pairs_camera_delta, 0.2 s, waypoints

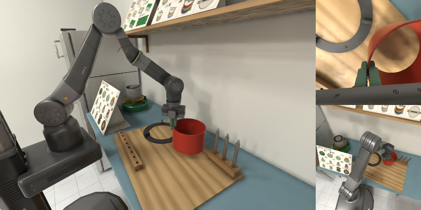R 79 116 741, 3 92 39, 96 8 -27, 4. Base. Camera 520, -4 -92 -39

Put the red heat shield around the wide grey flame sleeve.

position x=-29 y=-39 z=+15 rotation rx=-0.3 ry=+0.1 rz=-0.5 grip=-4 | base forward=+0 left=+0 turn_left=+0.0
